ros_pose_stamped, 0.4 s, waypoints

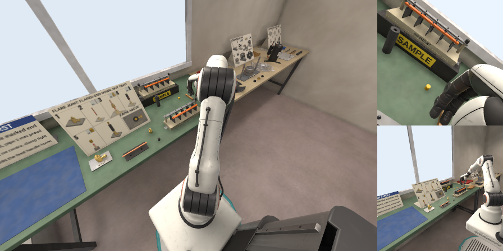R 585 -458 118, 3 0 -100, 100 -1 3, 23, tips 21 45 177, 34 89 178, 9 89 178, -14 57 94, -30 55 84. Base. Head -41 48. Camera 0 103 669, 50 -44 -74, -66 -76 0
pose: {position: {x: 0.5848, y: -0.4582, z: 0.1182}, orientation: {x: 0.711, y: 0.703, z: 0.011, w: 0.009}}
gripper: {position: 0.0227}
thumb: {thumb_x: 0.0214, thumb_y: 0.0452, thumb_z: 0.1767}
index: {index_x: 0.0336, index_y: 0.0894, index_z: 0.1779}
middle: {middle_x: 0.0090, middle_y: 0.0890, middle_z: 0.1775}
ring: {ring_x: -0.0137, ring_y: 0.0569, ring_z: 0.0940}
little: {little_x: -0.0301, little_y: 0.0554, little_z: 0.0844}
base: {forward: 0.0000, left: 0.0000, turn_left: 0.000}
head: {pan: -0.714, tilt: 0.839}

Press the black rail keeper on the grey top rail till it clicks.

pose: {position: {x: 0.5618, y: -0.4542, z: 0.1162}, orientation: {x: 0.710, y: 0.704, z: 0.016, w: 0.010}}
gripper: {position: 0.0253}
thumb: {thumb_x: 0.0216, thumb_y: 0.0431, thumb_z: 0.1764}
index: {index_x: 0.0334, index_y: 0.0899, index_z: 0.1780}
middle: {middle_x: 0.0090, middle_y: 0.0890, middle_z: 0.1776}
ring: {ring_x: -0.0138, ring_y: 0.0570, ring_z: 0.0940}
little: {little_x: -0.0302, little_y: 0.0559, little_z: 0.0839}
head: {pan: -0.713, tilt: 0.839}
